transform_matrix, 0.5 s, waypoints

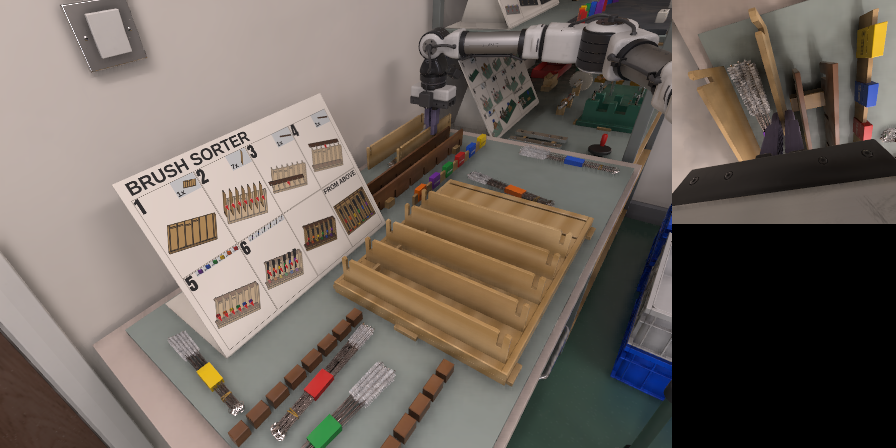R 827 -259 867, 0 0 -100, -100 0 0, 5. Base. Camera 312 673 1308, 58 -57 -58, -75 -65 -10
matrix: -0.001 -1.000 0.001 0.827 -1.000 0.001 0.000 -0.259 0.000 -0.001 -1.000 0.867; gripper: 0.005
base: 0.000 0.000 0.000

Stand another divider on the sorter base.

matrix: -0.001 -1.000 0.001 0.821 -1.000 0.001 0.000 -0.255 0.000 -0.001 -1.000 0.946; gripper: 0.000
